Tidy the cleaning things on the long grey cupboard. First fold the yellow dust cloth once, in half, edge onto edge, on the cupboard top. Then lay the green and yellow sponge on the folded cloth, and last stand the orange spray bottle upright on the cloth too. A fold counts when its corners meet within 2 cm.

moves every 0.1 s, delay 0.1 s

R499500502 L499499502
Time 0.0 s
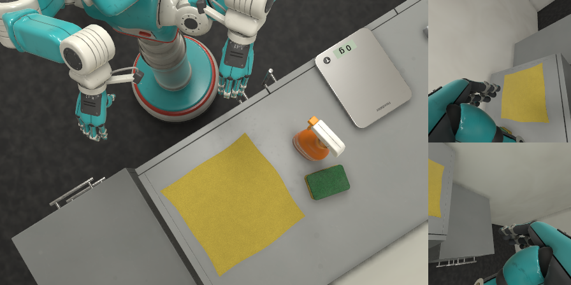C585 R453678279500600500477500403063t510492581i514569582m503570583r492570580l481569568e416667321 L508669297500600500522500597063t510508581i514431582m503430583r492430580l481431568e531670347

hold
Lr500507501l500501501
L499500501i501500500m501500500r500528496l501516505
Li502500500r501542478l504536497
Lm501500500r502535465l505541479
Lm501500500r501516471l503527470
Lr500503485l501509475
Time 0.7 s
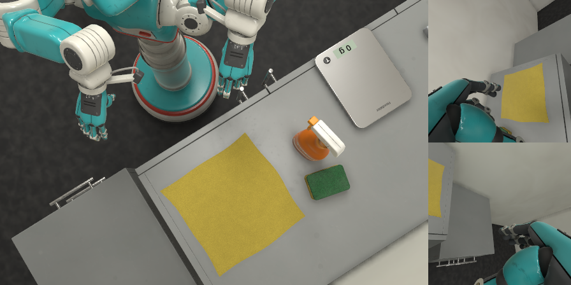C585 R453678279500600500477500403063t510492581i514569582m503570583r492570580l481569568e416667321 L508669297500600500522500597063t510508581i515431582m503430583r492465569l484457571e531670347

Lr500500496l500500489
hold
Lr500500498l501500499
Rr500493501l500499501 Ll501500499
Ri501500500m501500500r500472496l501484505
Ri502500500r501460481l504464497 Lr500500499l500500499
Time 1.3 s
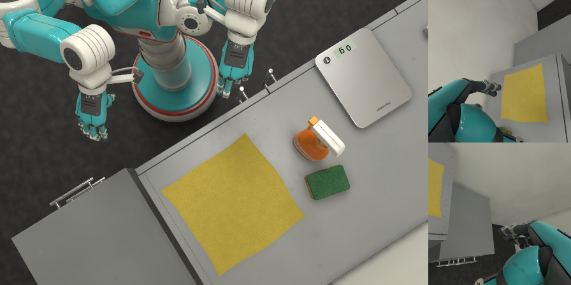C585 R453678279500600500477500403063t510492581i514569582m503570583r492569580l481569568e416667321 L508669297500600500522500597063t510508581i516431582m504430583r493474545l486475541e531670347

Rm501500500r502465465l505459479 Lr500500499
Rm501500500r502483468l504473470
Rr501496481l501492475
Rl500500488
Rl500500497
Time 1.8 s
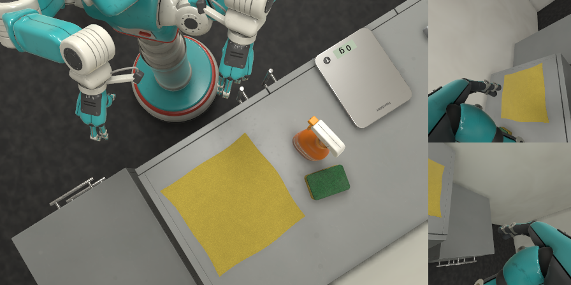C585 R453678279500600500477500403063t510492581i516569582m504570583r494526546l486525544e416667321 L508669297500600500522500597063t510508581i516431582m504430583r493474544l486475540e531670347

R499502501r500500499l500500498 L499502501
R499510501e500511497 L499509501e504512492
R499519501e500520495 L499518501e505523488
R499524500e499525495 L499524500e505528489
R499524501e498524495 L499524501e504527492
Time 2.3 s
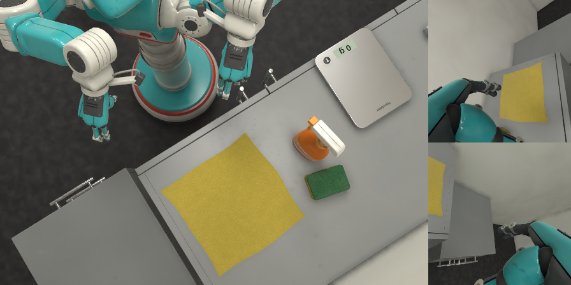C585 R453683278500600500477500403063t510492581i516569582m504570583r494526544l486526540e415671320 L508673297500600500522500597063t510508581i516431582m504430583r493474544l486475540e533675345

R499521503e499523496 L499522503e503525493
R499515503e502520498 L499516503e499521494
R499507503e503513499 L500507503e497512495
hold
L499499502
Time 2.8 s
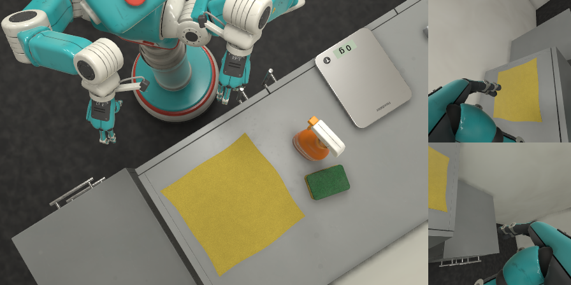C585 R453692278500600500477500403063t510492581i516569582m504570583r494526544l486526540e415682319 L508683297500600500522500597063t510508581i516431582m504430583r493474544l486475540e533687342

hold
hold
R503505495499499498500t500505501i500496501m500495500 L501506496500496500500t500495501i500504501m500505500
R508511488499499497500t500514501i500486501m500488500e505503497 L503513491500492500500t500486501i500514501m500512500
R512516481499499495500m500488500e508503497 L505519486499487500500m500512500
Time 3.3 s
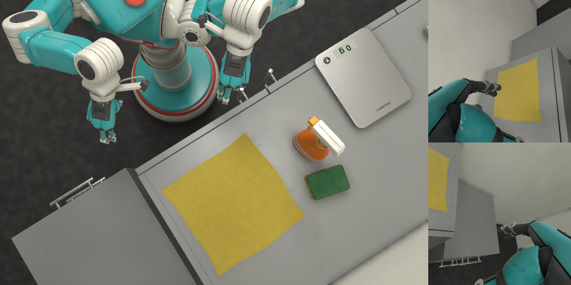C585 R453693278501600500478500402063t510493582i516569582m504569583r494526544l486526540e415682318 L508684296500600500520500598063t510507582i516431582m504431583r493474544l486475540e534687342

R515520477498498494500t500511500i500490500m500488500e510506494 L506524483499484499500t500489500i500510500m500512500
R517522475498497493500t500503500i500498500m500495500e513512489 L506526481499483499500t500497499i500502499m500505500
R517523474498498493500t500504500i500496500m500495500e515516487 L506527480499482500500t500496500i500504500m500505500
R517523474498498493500t500504500i500499500m500499500 L507528479499482500500t500495500i500501500m500502500r500500499l500499499
R517525475498498493500t500510498i499497499m500497499r500500499l500500499 L507530480499482500500t500489499i499504500m500504499r500500498l500500499
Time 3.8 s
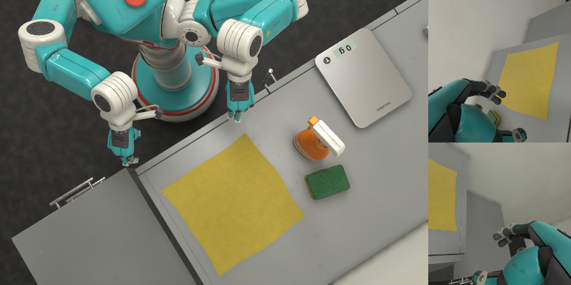C585 R462704265512599498481500402038t510507583i516555583m504554583r494526544l486526540e420687314 L511696286500600499492501600038t510493582i516445583m504446583r493474544l486475540e537691340

R517530476498497493500t500501500m500498500r499500500 L507535481499482500500t500497500i500502500m500502500r500500499
R516534476498497493500t500507499i500495499m500494499r500500499 L506541482499482500500t500502500m500501500
R513538479498498494500t500496500i501500500m500500501r500500501 L505546484499484500500
R511541483498499495500t500497500m500501500 L504548487499485500500t500503500
R509541487498499495500l500500501 L504548490500487500500
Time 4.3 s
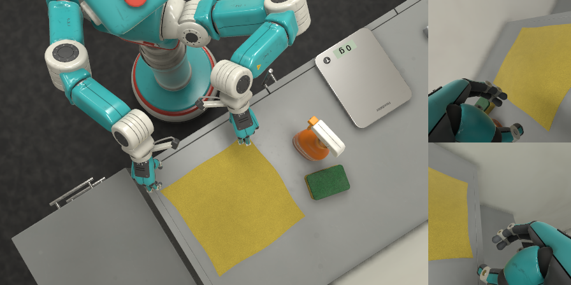C585 R471721251524597495486499401026t510514582i516550582m504549582r493526543l486526539e428698308 L515717275501600498461502592030t510489582i516448583m504449583r493474543l486475539e539695335

R508538490499498496500 L503546492500489499500
R506530492499498497500 L502537494499491499500
R503522495499499498500 L502526496499494500500
R501511499 L501513499
R499503502 L500503501500499500500
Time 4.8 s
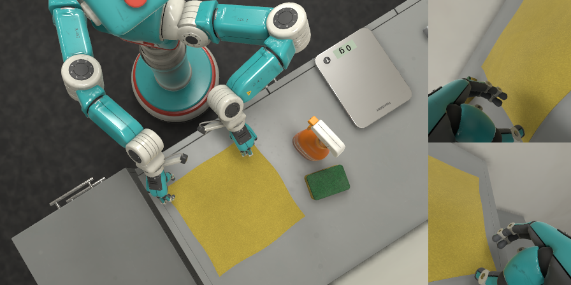C585 R476739244530595494488498401032t510510582i516552583m504552582r494526544l486526540e431709305 L517738270502600498444503583031t510490582i516448583m504449583r493474543l486475539e540700328

hold
hold
hold
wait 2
L499499503
hold
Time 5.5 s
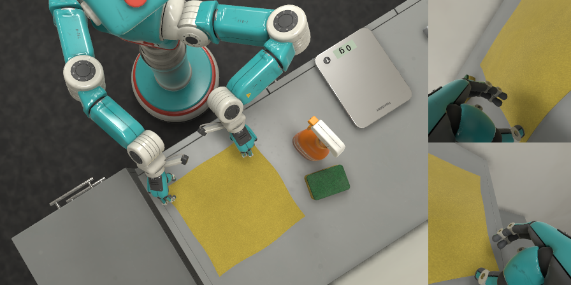C585 R476739244530595494488498401032t510510582i516552583m504552582r494526544l486526540e431710305 L517739270502600498444503582031t510490582i516448583m504449583r493474543l486475539e540700328

L500499502
hold
L500499502
R498500503 L499500502
R497507504500500499500 L499507502
R497515504e493514496 L499514503
R497517504e494515496 L498517503
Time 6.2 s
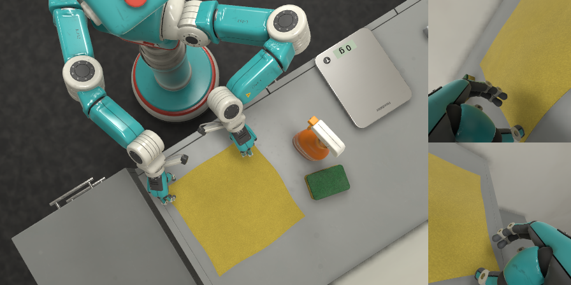C585 R476741244530595494488498401032t510510582i516552583m504552582r494526544l486526540e430710305 L517740270502600498443503582031t510490582i516448583m504449583r493474543l486475539e540700328

R497516504e496512498 L499516502
R498514504e498510498 L500514502e502506497
R498511503 L499511502e501507494
R498506503 L499507502e502505496
R499503503
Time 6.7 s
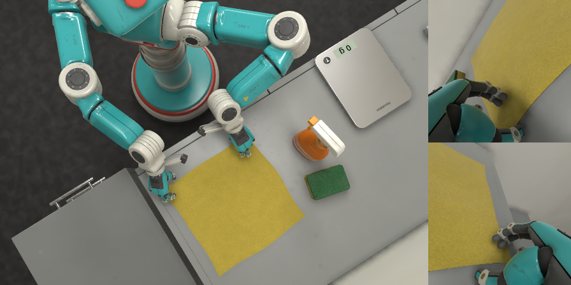C585 R475748245531595494488498401032t510510582i516552583m504552582r494526544l486526540e427716303 L516748271502600498444503582031t510490582i516448583m504449583r493474543l486475539e541704326

R499503502
Rm499499501
Rt499505500i500495500m499496501 Lt500496500i500505499m500505500
Li500506500
Lm500505500
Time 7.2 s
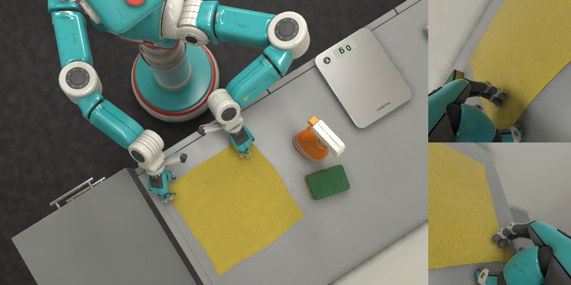C585 R475749245531595494488497401032t511511582i516552583m505553582r494526544l486526540e427716303 L516749271501600498444503583031t510489582i516448583m504449583r493474543l486475539e541704326

Rt499504500i500495500m499496501 Li500504500m500505500
Rt499504500i500495500 Lt500495500i500506500m500505500
Rt499504500m499495500 Lm500505500
Rt499505500i500495500m499500500 Lt500499500i500505500m500505500
Rt499505500i500495500 Li500506500m500505500
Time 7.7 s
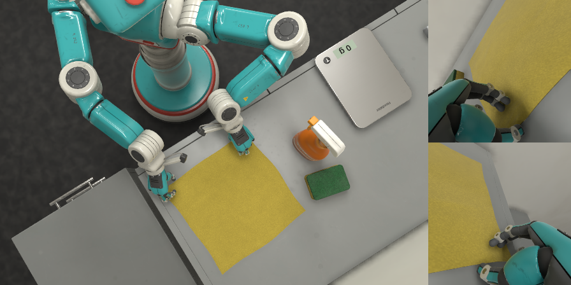C585 R475749245531595493488497401023t511515582i516543583m505552582r494526544l486526540e428716303 L516749271501600498444503582022t510489582i516457583m504457583r493474543l486475539e541704326

Rt499505500 Li500506500m500505500
Rt499506500i499495500 Li500506500m500505500
Ri499495500 Li500506500m500505500
Rt499507499i500495500 Li500506499m500505500
Rt499509499i500495500 Li500506498m500505500
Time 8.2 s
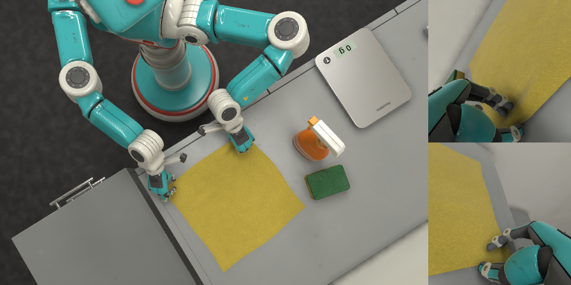C585 R475749245531595494488498401018t511516583i516538583m505552582r494526544l486526540e428716303 L516749271502600497443503582015t510489582i516464583m504464583r493474543l486475539e541704326

Ri500495499 Li500505498m500505500
Rt499509499i500495499 Lt500492499i499503499m500502499
Rt499509499i500496499m499501501 Lt502476493i496507497m499508494r500499499l500499499
Rt499509499 Lt504462481i493514491m497515488r500500498l501500498
Rt499509499 Lt506461476i492516489m497516487
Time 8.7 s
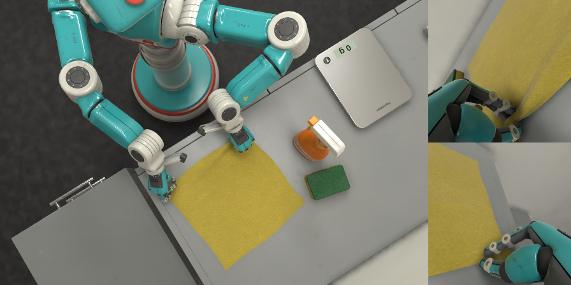C585 R475749245531595494488498401011t511521583i516530582m505552582r494526544l486526540e428716303 L516749271501600498444503582007t510488582i516471581m504471582r493474543l486475539e541704326

Rt499509499 Li491515489m497515489r500500498l501500498
Rt499509499 Li491516488r500500498
Rt499508498 Lt505466476i490517488m496514489l500500498
Rt500513496i497495498m500498500r500500499 Lt505466476i490516488m496514488r500500498
Rt503529486i493489494m500490498r500500498l501500498 Lt505465475l500500498
